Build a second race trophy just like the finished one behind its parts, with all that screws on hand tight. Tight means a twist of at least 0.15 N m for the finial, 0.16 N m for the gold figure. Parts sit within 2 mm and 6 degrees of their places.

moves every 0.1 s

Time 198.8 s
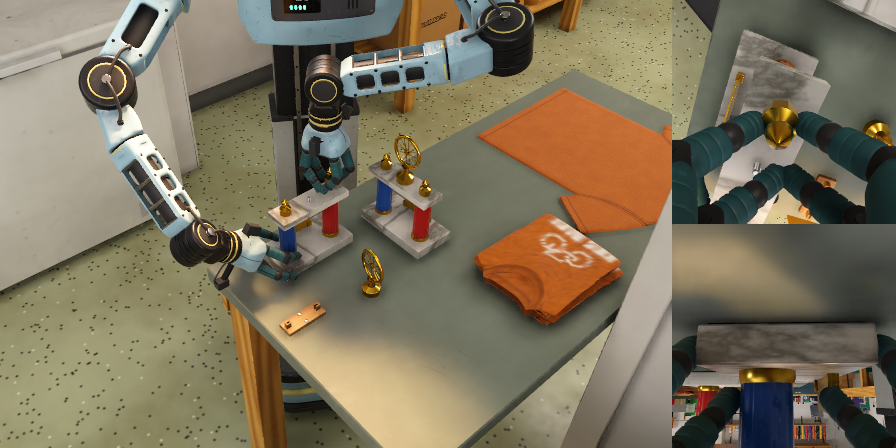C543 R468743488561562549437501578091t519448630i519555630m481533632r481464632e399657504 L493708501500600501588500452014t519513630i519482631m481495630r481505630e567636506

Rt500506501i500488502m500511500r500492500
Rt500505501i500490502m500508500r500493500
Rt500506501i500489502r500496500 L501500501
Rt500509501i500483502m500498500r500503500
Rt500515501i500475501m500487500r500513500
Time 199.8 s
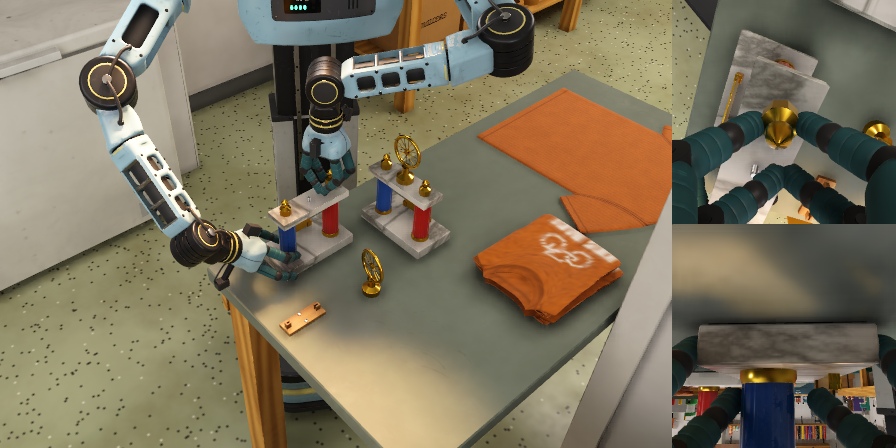C543 R468743488561562549437500578090t519449630i519555630m481525631r481466632e399657504 L493709501500600501588500452014t519513630i519482631m481495630r481505630e567636506

Rt500508501i500484502m500517501r500492500
Rt500507501i500487502m500513501r500492500
Rt500506501i500489502m500510500r500493500 L501500501
Rt500505501i500491502m500508500r500494500
Ri500489502m500504500r500497500 L500501501
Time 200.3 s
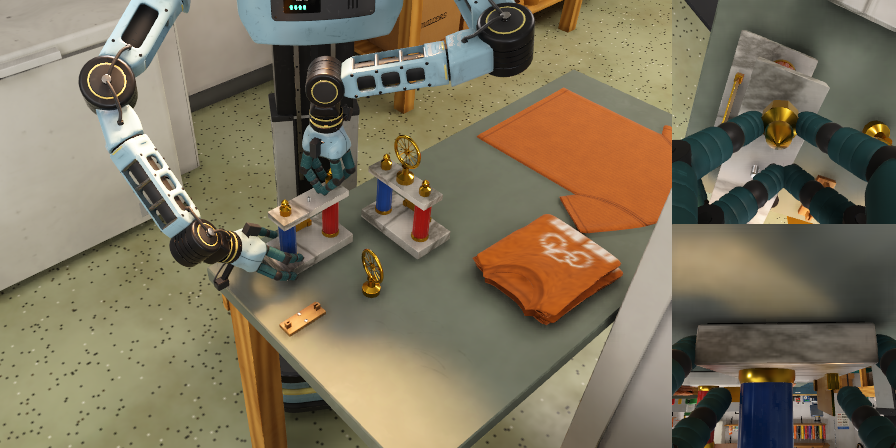C543 R468743488561562549437501578092t519447631i519556630m481544632r481457632e399657504 L493709501500600501588500452014t519513630i519482631m481495630r481505630e567636506

Rt500510501i500482502m500496500r500504500 L500501502
Rt500516500i500473500m500485499r500515499 L500501502
Rt500525500i500461498m500472497r500527497
Rm500477497
Rt500519500i500470500m500494499r500508499
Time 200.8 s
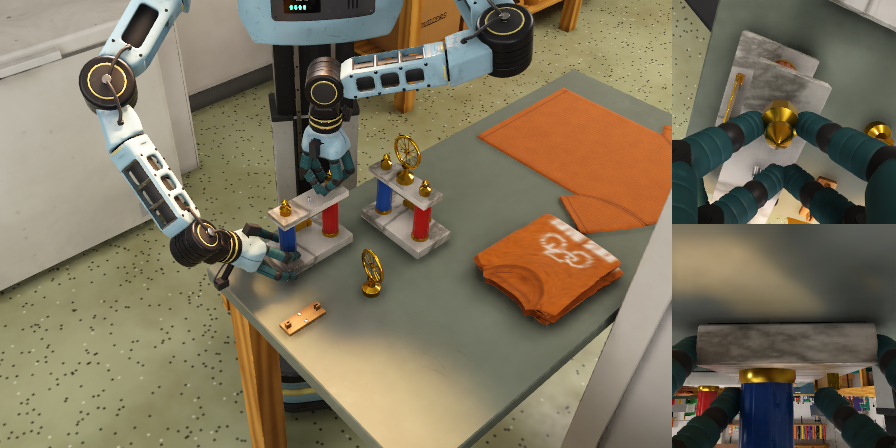C543 R468743488561562549437500578090t519449631i519555630m481523630r481467632e399657504 L493709501500600501588500452014t519513630i519482631m481495630r481505630e566636506

Rt500513501i500477501m500510502r500499500
Rt500510501i500481502m500517502r500494500
Rt500508501i500484502m500517501r500492500
Rt500507501i500487502m500513500r500492500
Rt500505501i500489502m500510500r500493500 L500500501
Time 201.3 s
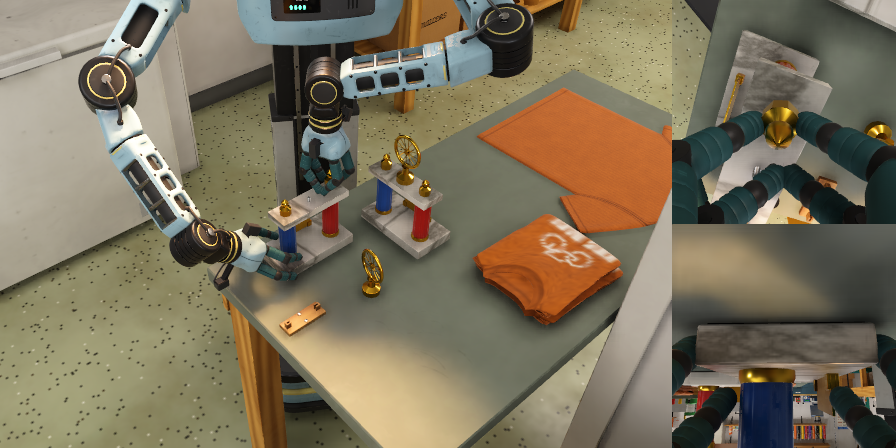C543 R468743488561562549437501578091t519448631i519555630m481539632r481460632e399657504 L493709501500600501588500452014t519513630i519482631m481495630r481505630e566636506

Ri500490502m500507500r500494500
Ri500489502m500503500r500497500
Rt500511501i500481502m500495500r500506500
Rt500518500i500471500m500483499r500517499 L501499502
Rt500526499i500459497m500471496r500529496
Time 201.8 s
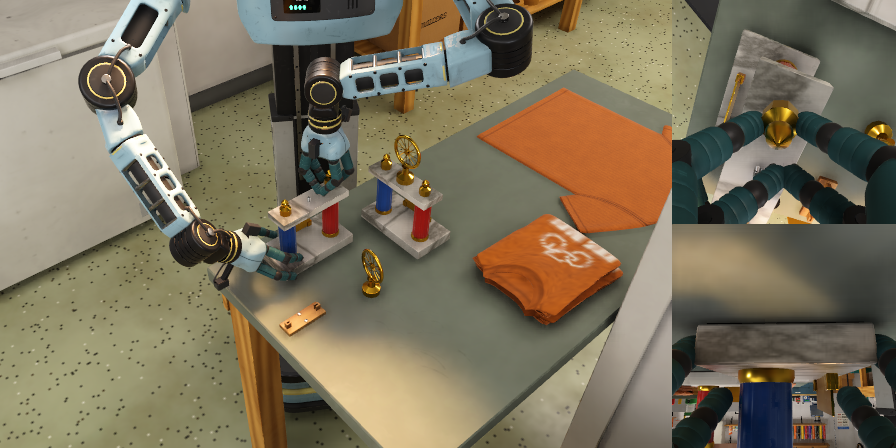C543 R468743488561562549437501578090t519448631i519555631m481539632r481461632e399657504 L493709501500600501588500452014t519513630i519482631m481495630r481505630e566636506

Rt500523499i500463498m500480497r500520497
Rt500516501i500474501m500499500r500504500 L501500501
Rt500511501i500478501m500514502r500497500 L501501501
Rt500508501i500482502m500518502r500493500 L501503502
Rt500507501i500485502m500515501r500492500 L501504502
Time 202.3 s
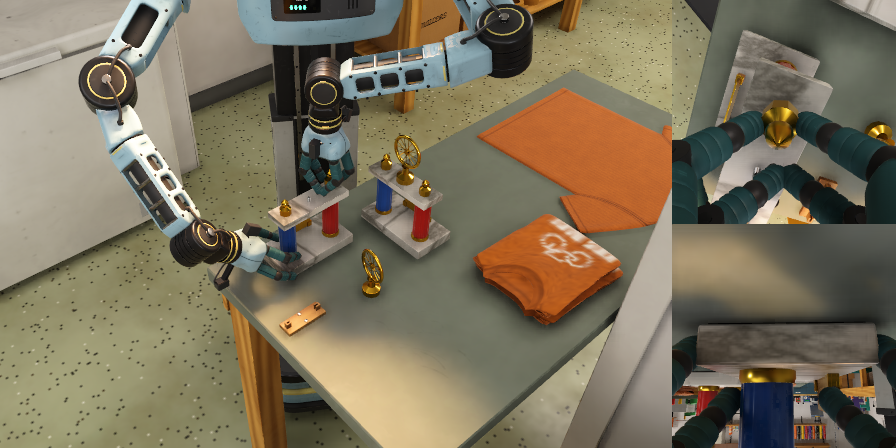C543 R468743488561562549437501578091t519448630i519555630m481533632r481464632e399657504 L493710501500600501588500452014t519513630i519482631m481495630r481505630e566636506

Rt500506501i500488502m500511500r500492500 L501504502
Rt500505501i500489502m500509500r500493500 L501504501
Ri500491502m500507500r500494500
Rt500507501i500486502m500501500r500499500
Rt500512501i500479501m500491500r500509500
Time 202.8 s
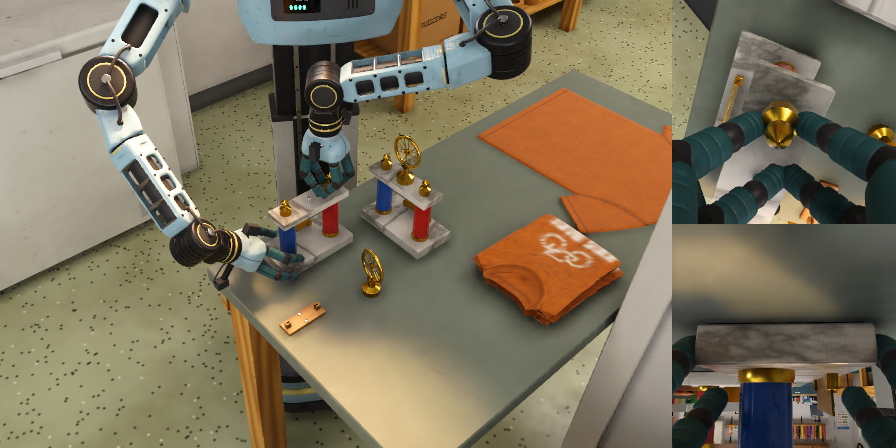C543 R468743488561562549437501578092t519447631i519555631m481546632r481455632e399657504 L493711501500600501588500452014t519513630i519482631m481495630r481505630e566637506

Rt500520501i500468500m500479499r500521499
Rt500527499i500459497m500471496r500529496
Rt500522500i500466499m500484498r500516498
Rt500514501i500477501m500505501r500500499 L500499502500503500500
Rt500509501i500481502m500517502r500494500 L499499503500510500500
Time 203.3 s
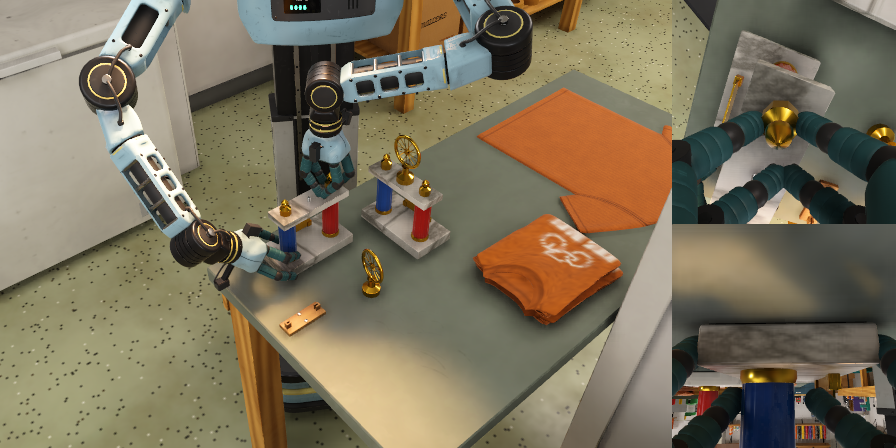C543 R468743488561562549437500578090t519449631i519556630m481523630r481467632e399657504 L493711501500600501587500451014t519513630i519482631m481495630r481505630e566637506

Rt500507501i500484502m500519502r500492500 L498499503500517500500
Rt500506501i500487502m500514500r500492500 L498500503500522500500
Rt500505501i500489502m500510500r500493500 L498500503500525500500
Ri500490502m500507500r500494500 L498500504500526500500
Rt500507501i500487502m500503500r500498500 L498500504500526500500
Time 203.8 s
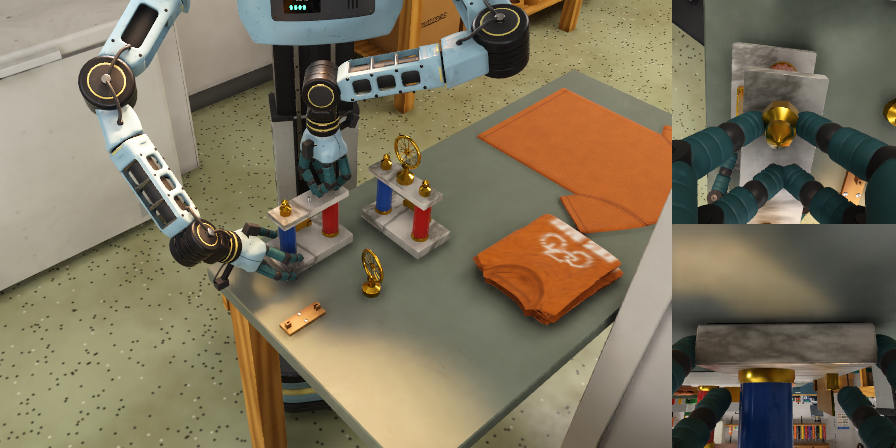C543 R468743488561562549437501578092t519447631i519555630m481544632r481457632e399657504 L492711502501600501570500428014t519513630i519482631m481495630r481505630e565636506

Rt500511501i500480501m500494500r500506500 L498500504500526500500
Rt500519500i500469500m500482499r500518499 L498500504500526500500
Rt500528499i500457496m500469495r500530495 L498499505500526501500
Rt500524500i500462498m500479497r500520497 L499499505500526501500
Rt500517501i500471501m500499500r500505500 L499499505500526500500
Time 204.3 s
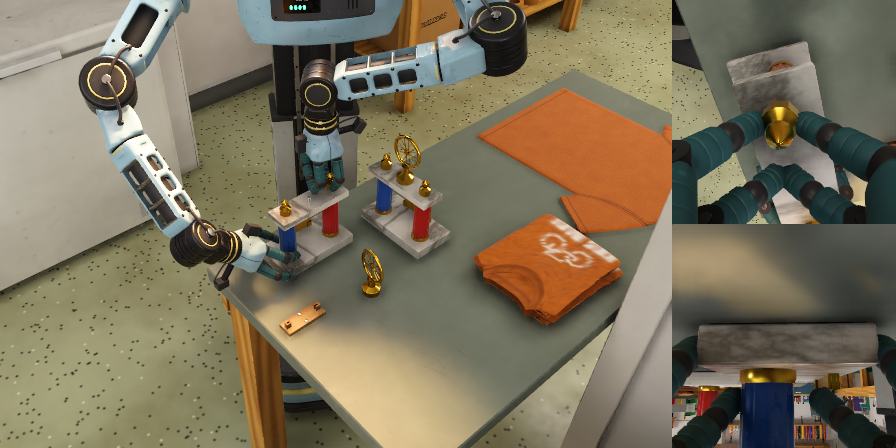C543 R468743488561562549437500578090t519449631i519555630m481520630r481467631e399657504 L490711503501600501540500408014t519513630i519482631m481495630r481505630e564635505

Rt500512500i500477501m500514502r500498500 L499500506500526500500
Rt500509501i500481502m500519503r500494501 L500500506500526500500
Rt500507501i500485502m500516501r500492500 L500500506500526500500e498493498
Rt500506501i500487502m500512500r500493500 L501500506500526500500
Rt500506501i500489502m500509500r500493500 L501500506500526500500
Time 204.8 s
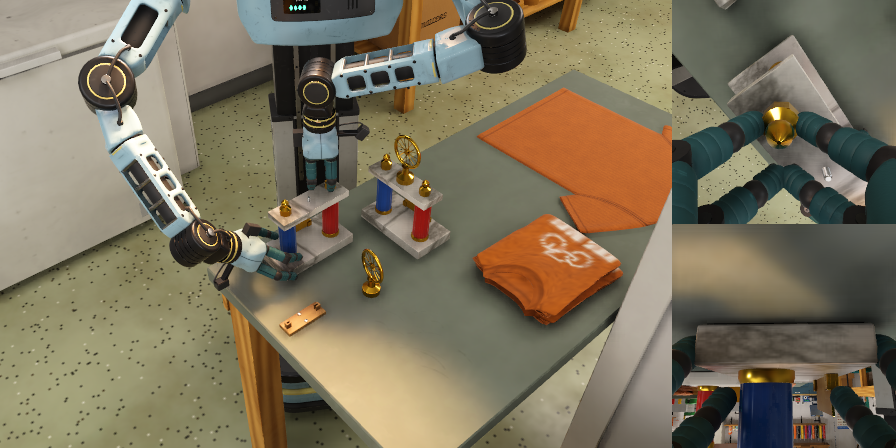C543 R468743488561562549437501577091t519447630i519555630m481539632r481460632e399657504 L489711505501600500504500400014t519513630i519483630m481495630r481505630e562633504

Rt500505501i500491502m500507500r500494500 L501500506500526500500
Rt500507501i500487502m500502500r500499500 L502500506500526500500
Rt500512501i500480501m500493500r500507500 L502500505500526500500
Rt500520500i500469499m500480498r500520498 L502500505500526500500
Rt500528499i500456496m500469495r500531495 L502500505500526500500
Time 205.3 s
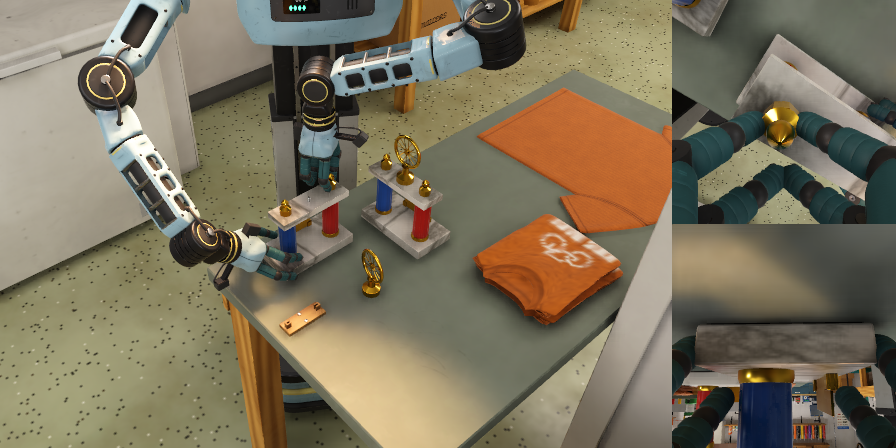C543 R468743488561562549437501577090t519448630i519554631m481538632r481463632e399657504 L489712506501600500468500405014t519513630i519483630m481495630r481505630e562631504

Rt500524500i500463498m500481497r500519497 L502499505500526500500
Rt500517500i500472500m500501500r500504499 L503499504500526500500
Rt500512501i500478501m500515502r500497500 L503499505500526500500
Rt500509501i500482502m500519503r500493500 L503499505500526500500
Rt500508501i500485502m500516501r500492500 L503499504500526500500
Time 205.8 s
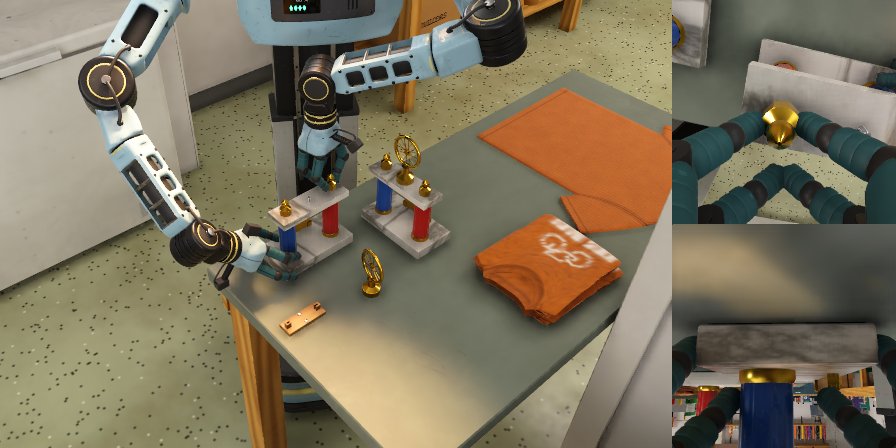C543 R468743488561562549437501578091t519448630i519555630m481532632r481464632e399657504 L489712508501600500436501423014t519513630i519483630m481495630r481505630e561630504

Rt500506501i500487502m500512500r500493500 L503499504500526501500
Rt500506501i500489502m500509500r500494500 L503500503500526501500
Rt500505501i500490502m500507500r500495500 L504500503500526501500
Rt500506501i500489502m500503500r500498500 L504500503499526500500e500492499
Rt500511501i500482502m500495500r500505500 L504500503499526500500
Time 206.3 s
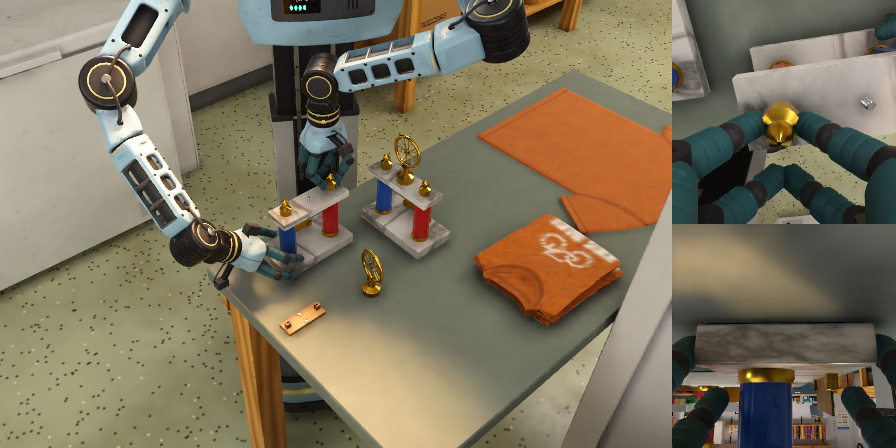C543 R468743488561562549437501578092t519447631i519555630m481545632r481456632e399657504 L490712510500600500413500451014t519513630i519483630m481495630r481505630e562628504

Rt500517500i500473500m500484499r500515499 L504500503500526500500
Rt500525500i500461498m500473497r500526497 L504500503500526500500
Rt500522500i500466499m500482498r500518498 L505499502500526500500
Rt500516501i500474501m500498500r500504500 L504499502500526500500
Rt500511501i500479501m500511501r500497500 L504499502500526500500
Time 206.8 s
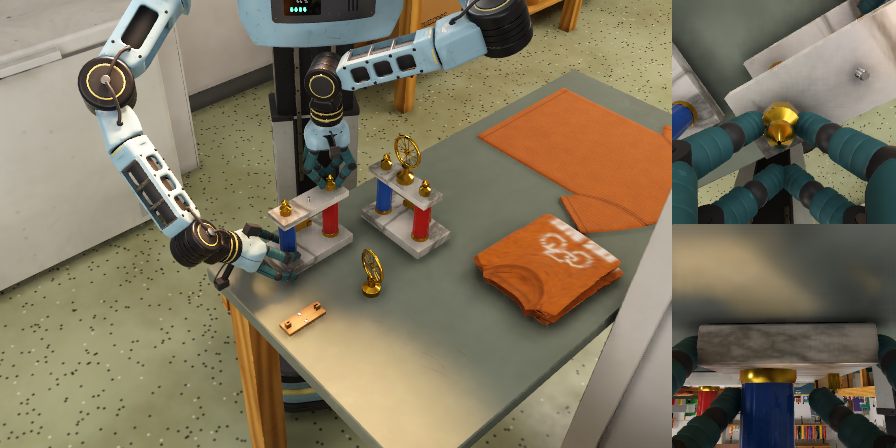C543 R468743488561562549437500578090t519449630i519555630m481524630r481467632e399657504 L492712511500600499401500485014t519513630i519483630m481495630r481505630e562625504

Rt500509501i500483502m500516502r500493500 L504500502500526500500
Rt500507501i500486502m500514501r500492500 L505500501500526500500
Rt500506501i500488502m500511500r500492500 L505500501500526500500
Rt500505501i499489502m500509500r500493500 L505499501500526500500
Ri500491502r500495500 L505499500500526500500
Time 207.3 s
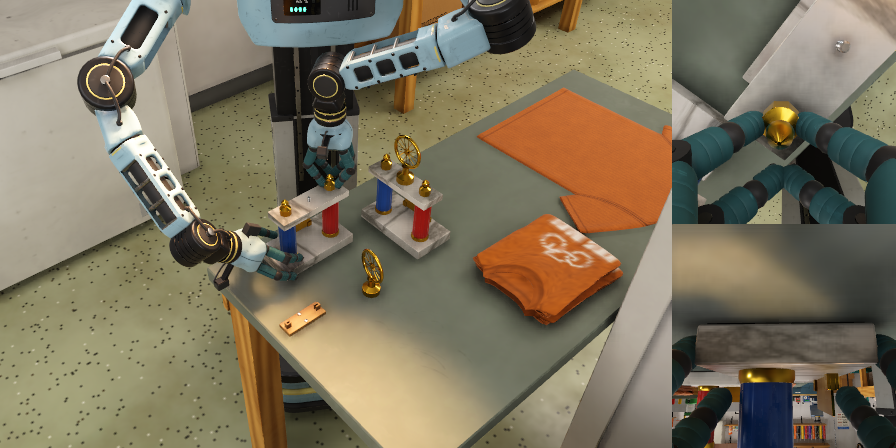C543 R468743488561562549437501578092t519447631i519555630m481543632r481457632e399657504 L494712511500600500402500522014t519513630i519483630m481495630r481505630e563624504

Rt500508501i500485502m500499500r500501500 L505499500500526500500e501492500
Rt500514501i500477501m500490500r500511500 L505500499500526500500
Rt500521500i500465499m500477498r500523498 L504500499500526500500
Rt500526499i500459497m500473496r500527496 L504500499500526500500
Rt500521500i500467499m500487498r500512498 L504500499500526500500
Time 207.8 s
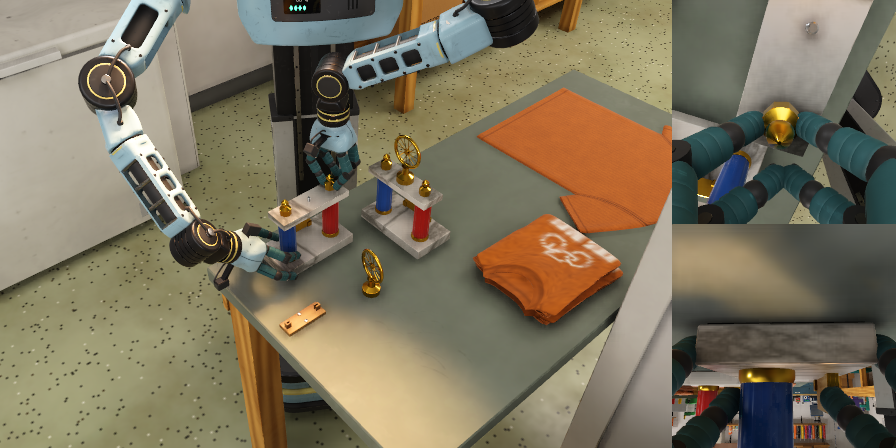C543 R468743488561562549437501578090t519449630i519555630m481527631r481467632e399657504 L495712511500600500417500555014t519513630i519483630m481495630r481505630e563621504

Rt500514501i500475501m500505501r500501500 L504500499500526501500
Rt500510501i500480501m500516502r500495500 L504500498500526501500
Rt500508501i500483502m500517502r500493500 L504500498500526500500
Rt500507501i500486502m500514501r500492500 L503499498500526500500
Rt500506501i499488502m500511500r500493500 L503499498500526500500
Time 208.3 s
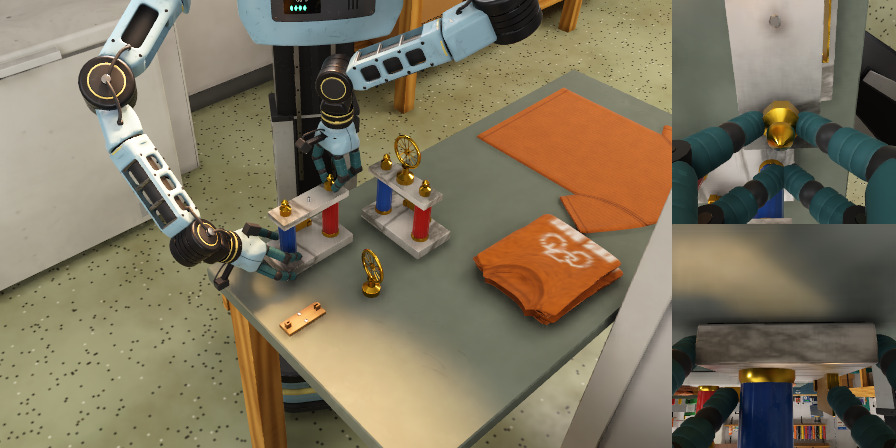C543 R468743488561562549437501578091t519448630i519555630m481538632r481461632e399657504 L497712510500600500442500581014t519513630i519483630m481495630r481505630e564620504

Rt500505501i499490502m500508500r500494500 L502500497500526500500
Rm500506499r500495500 L502500498499526500500
Rt500508501i500484502m500499500r500501500 L502500498499526500500
Rt500513501i500477501m500489500r500511500 L501500497500526501500
Rt500521500i500466499m500478498r500522498 L501500497500526501500
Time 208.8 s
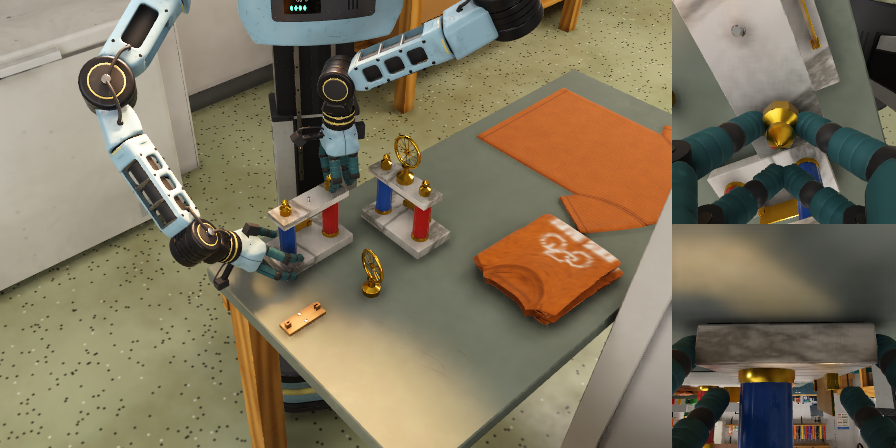C543 R468743488561562549437501578091t519448631i519555631m481542632r481458632e399657504 L498712509500600500475500597014t519513630i519483630m481495630r481505630e564619504

Rt500523500i500462498m500476497r500524497 L501500497500526500500
Rt500518500i500470500m500491499r500509499 L501499497500526500500e497494500
Rt500513501i500477501m500506501r500499500 L500500497500526500500
Rt500510501i500481502m500515502r500494500 L500500497500526500500
Rt500508501i500484502m500515501r500492500 L500500497500526500500
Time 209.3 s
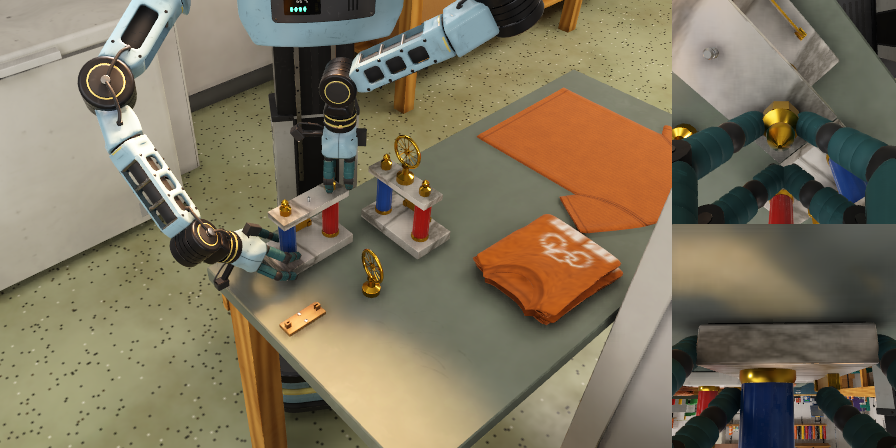C543 R468743488561562549437501578091t519449630i519555630m481531632r481465632e399657504 L499712507499600500511500599014t519513630i519483630m481495630r481505630e564617504

Rt500506501i500487502m500512500r500492500 L499500497500526500500
Rt500505501i499489502m500509500r500493500 L499500497500527500500
Rt500505501i500490502m500507500r500494500 L499500497500526500500
Ri500488502m500504500r500497500 L498500497500526500500
Rt500509501i500482502m500496500r500504500 L498500497500526500500
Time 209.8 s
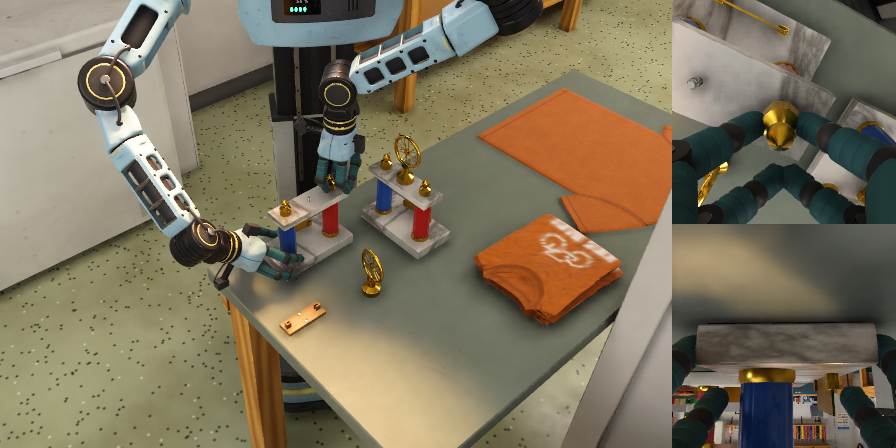C543 R468743488561562549437501578092t519448631i519556630m481544632r481456632e399657504 L499712505499600500543500590014t519513630i519483630m481495630r481505630e563616504

Rt500515501i500473501m500486500r500514500 L497500497500526500500
Rt500523499i500462498m500475497r500525497 L497500498500526500500
Rt500522500i500464499m500480498 L497500498500526500500
Rt500517500i500472500m500495499r500506499 L497500498500526500500
Rt500512501i500478501m500510501r500498500 L497500499500525500500
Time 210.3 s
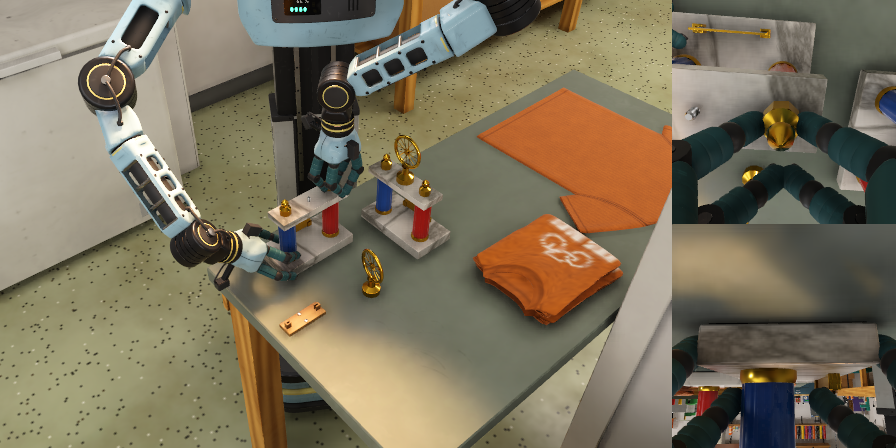C543 R468743488561562549437500578090t519449630i519556630m481524631r481467631e399657504 L498712503500600501575500566014t519513630i519483630m481495630r481505630e562616504

Rt500509501i500482502m500516502r500494501 L497500500500520500500
Rt500507501i500485502m500515501r500492501 L498500500500513500500
Rt500506501i500487502m500512500r500492500 L499500501
Rt500505501i500489502m500509500r500493500
Rt500505501i500490502m500507500r500494500
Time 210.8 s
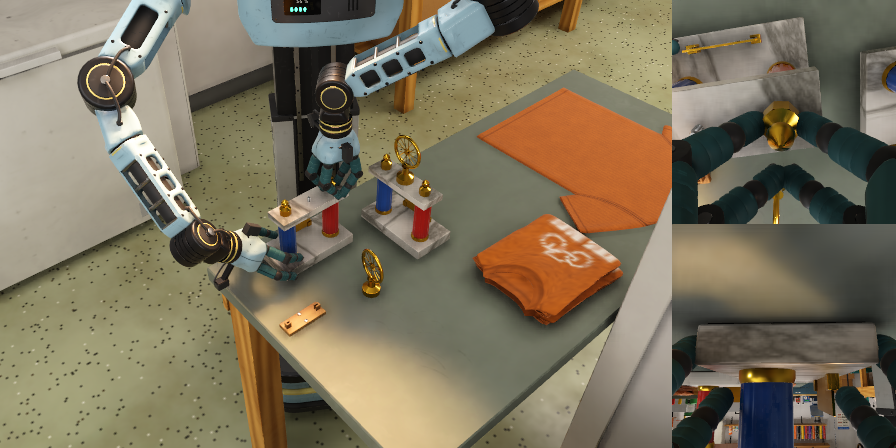C543 R468743488561562549437501578092t519448631i519556630m481543632r481458632e399657504 L498712503500600501586500551014t519513630i519483630m481495630r481505630e562616504

Rt500507501i500486502m500501500r500499500
Rt500512501i500478502m500492500r500508500
Rt500520500i500467499m500479498r500521498 L499500501500505500500e497497499
Rt500527499i500456496m500470495r500530495 L498500501500512500500
Rt500522500i500463498m500482497r500518497 L498500501500517500500
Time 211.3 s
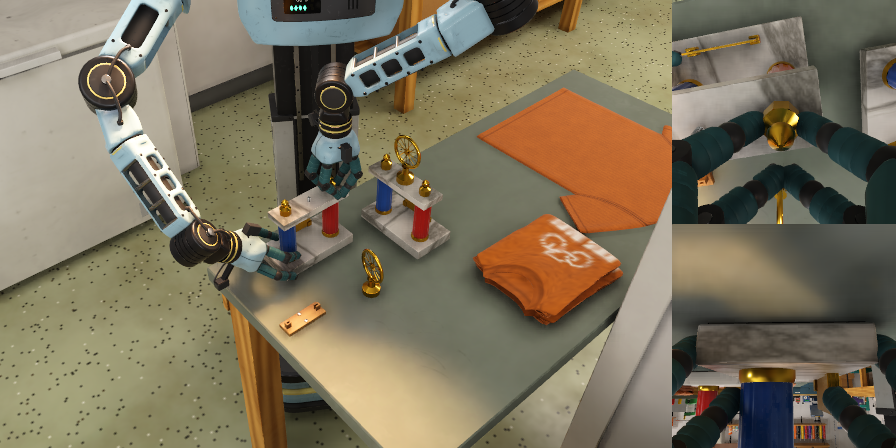C543 R468743488561562549437501578090t519449631i519555630m481528631r481467632e399657504 L497712502500600501588499547014t519513630i519483630m481495630r481505630e561615504

Rt500516501i500472501m500501501r500503500 L497500501499519500500
Rt500511501i500478502m500515503r500496500 L497500501499520500500
Rt500509501i500482502m500518502r500493500 L497500501500520500500t500485493i500526487m500522486r500478486
Rt500507501i500485502m500516501r500492500 L498500501500515500500t500494498i500510496m500509496r500491496
Rt500506501i500487502m500512500r500492500 Lt500501500i500499500m500499500r500501500
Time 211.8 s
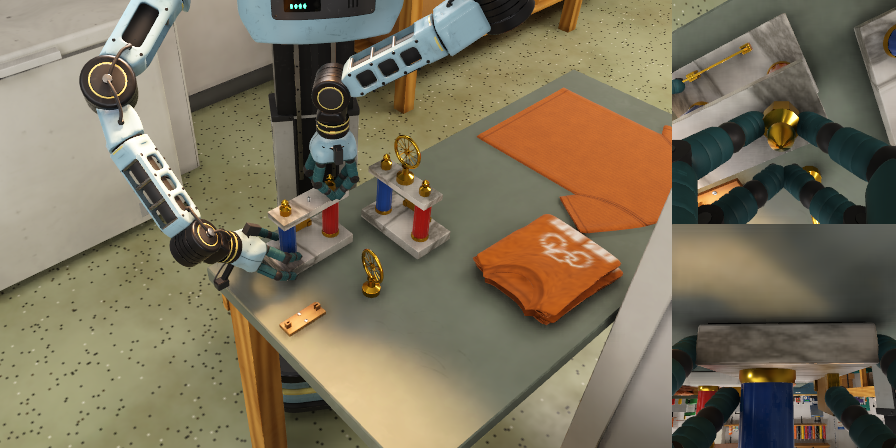C543 R468743488561562549437501578091t519448631i519556630m481537632r481462632e400657504 L496712502500600501598500522014t519514630i519483630m481495630r481505630e560615503

Rt500505501i500489502m500509500r500493500 Lt500503500i500497500m500497500r500503500
Rt500505501i500490502m500507500r500495500 Lt500504500i500495500m500495500r500505500
Rt500508501i500485502m500499500r500501500 Lt500510500i500489500m500485500r500515500
Rt500513501i500477501m500490500r500510500 Lt500510500i500491500m500485500r500515500
Rt500521500i500465499m500477498r500523498 Lt500505500i500497500m500488500r500512500
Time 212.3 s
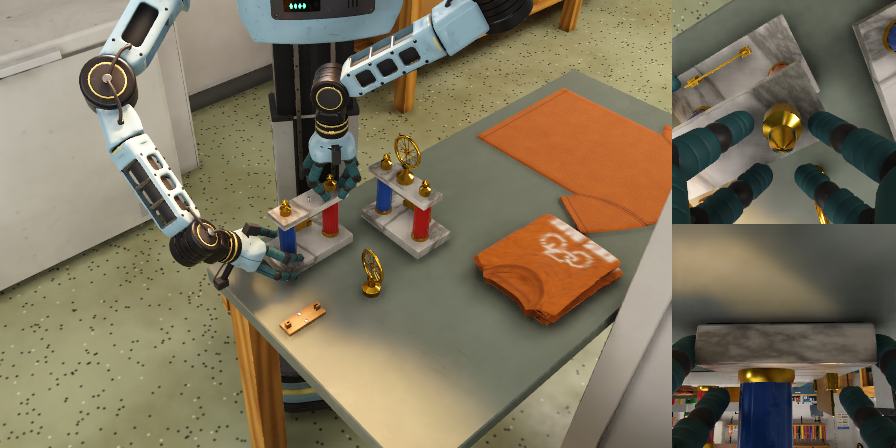C543 R468743488561562549437501578091t519447631i519555631m481542632r481458632e400657504 L496712502500600501598500519034t519523631i519473631m481482630r481518630e559615503

Rt500527499i500458497m500472496r500528496 Li500503500
Rt500522500i500466499m500486498r500514498 Lm500497501r500503501
Rt500515501i500474501m500504501r500502500
Rt500511501i500479501m500516502r500496500 L499498506500498500500
Rt500508501i500483502m500518502r500493500 L498497510500494500500
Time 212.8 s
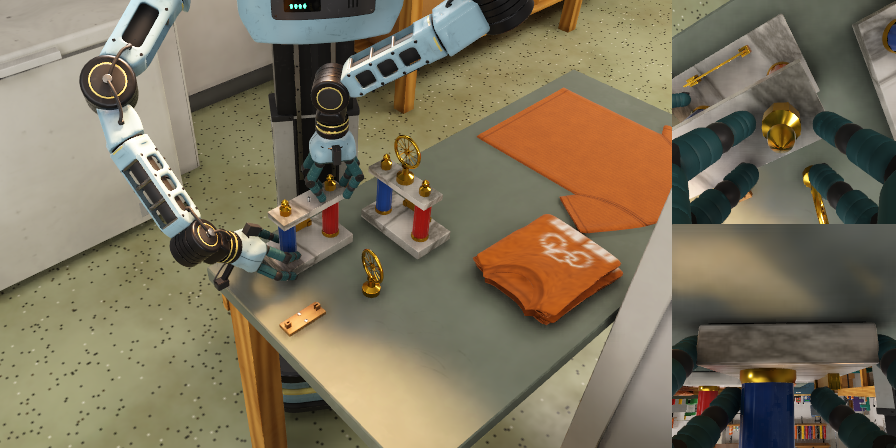C543 R468743488561562549437501578090t519449631i519555630m481528632r481466632e400657504 L496712502500600501598500520032t519524631i519476631m481476631r481524631e559615503

Rt500507501i500486502m500515501r500492500 L498496513500488501500
Rt500506501i500488502m500511500r500492500 L498497514500481501500
Rt500505501i500489502m500508500r500493500 L498498511500465500500
Rt500506501i500488502m500504500r500497500 L499499507500449500500
Rt500510501i500482502m500496500r500504500 L500500503500437500500
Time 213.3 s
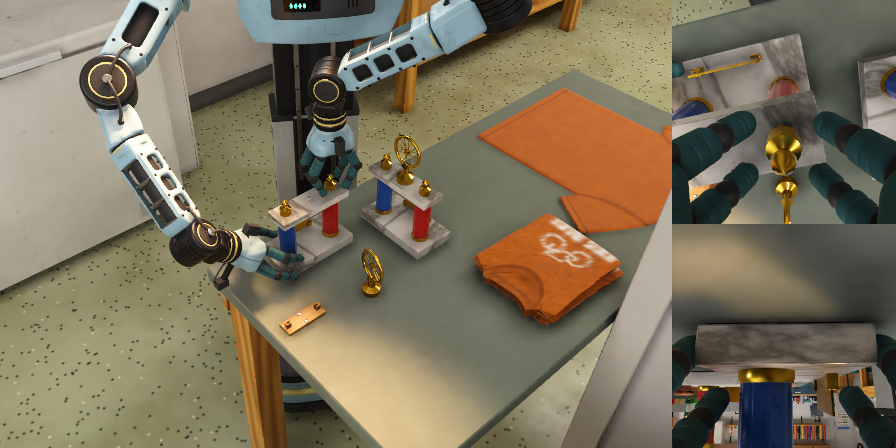C543 R468743488561562549437501578092t519447631i519555630m481544632r481456632e400657504 L495711507500600501586500552032t519524631i519476631m481476631r481524631e559615503

Rt500517501i500472501m500485499r500515499 L501500502500432500500e503504500
Rt500525499i500460497m500473496r500527496 L502500501500430500500
Ri500462498 L501500501500430500500
Rt500518500i500470500m500495499r500508499 L501500501500429500500
Rt500512501i500476501m500511502r500499500 L500500501499429500500
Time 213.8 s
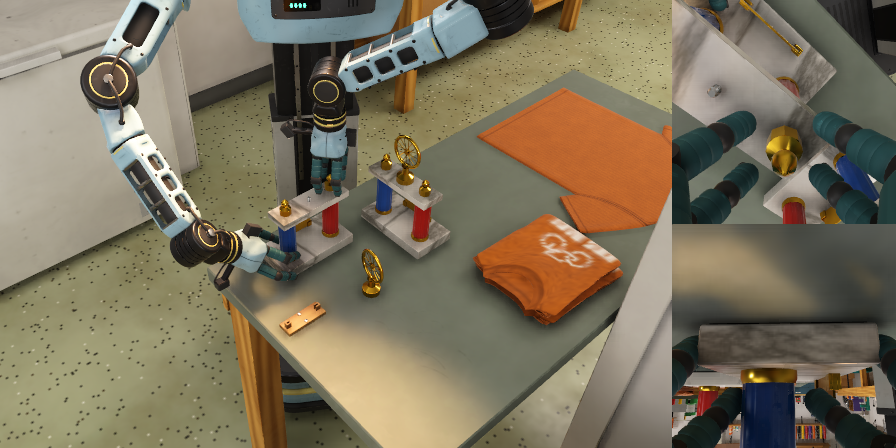C543 R468743488561562549437500578090t519450630i519556630m481521630r481468631e400656504 L494711507499600501507499600032t519524631i519476631m481476631r481524631e560618503

Rt500509501i500480502m500518503r500494501 L500500502499429500500
Rt500507501i500484502m500517501r500492500 L500499502499430500500e503505501
Rt500506501i500486502m500513500r500492500e499503500 L501500501500430500500
Rt500506501i500489502m500509500r500493500 L501500501500429500500
Rt500505501i500490502m500507500r500494500 L501499501500429500500
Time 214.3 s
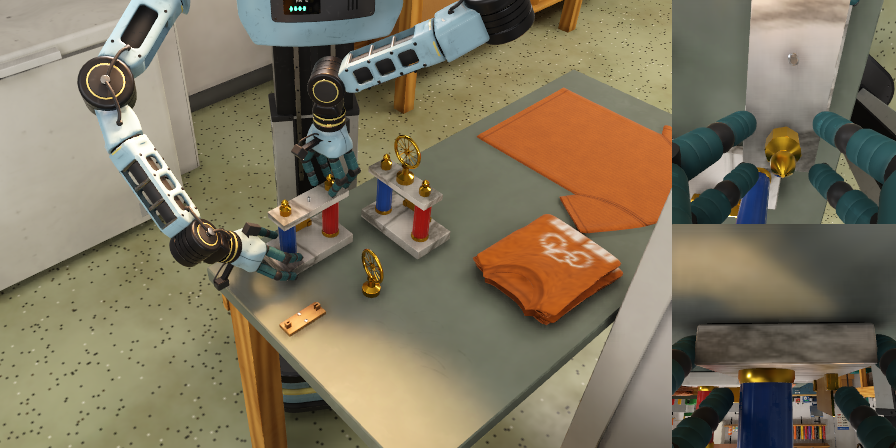C543 R468743488561562549437501577091t519447631i519555630m481542632r481458632e399657504 L493711507500600500421500561032t519524631i519476631m481476631r481524631e561620503

Rt500506501i500489502m500503500r500497500 L501500501500429500500
Rt500510501i500482502m500495500r500505500 L501500502499429500500
Rt500517500i500472500m500484499r500516499 L500500501499429500500
Rt500525500i500461498m500473497r500527497 L500500502500430500500
Rt500522500i500465499m500481498r500519498 L500499501500430500500
